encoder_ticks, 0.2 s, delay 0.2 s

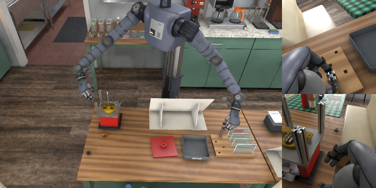R joints 45 22 -45 39 98 -63 -47, 590 -154 952, -34 39 -85, 72 69 2, 41, tips 15 19 124, 24 75 125, 6 75 125, -10 40 66, -21 39 60. L joints -45 18 58 72 93 -45 -39, 73 636 894, 25 -23 -94, -67 -75 0, 4, tips 15 -31 124, 19 -57 126, 6 -44 69, -9 -40 61, -20 -39 55. Torso joints 928. Base. Camera 1126 972 2000, -51 -56 -65, -75 66 1
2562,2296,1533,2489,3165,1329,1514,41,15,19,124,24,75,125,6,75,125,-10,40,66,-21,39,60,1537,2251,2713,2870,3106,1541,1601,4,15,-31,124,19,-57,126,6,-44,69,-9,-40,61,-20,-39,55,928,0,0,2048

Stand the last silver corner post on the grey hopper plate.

2562,2296,1533,2490,3165,1329,1515,41,15,18,124,24,75,125,6,75,125,-10,40,66,-21,39,60,1532,2251,2715,2877,3106,1538,1605,0,18,-53,117,20,-35,116,6,-44,65,-10,-41,57,-20,-40,52,928,0,0,2048
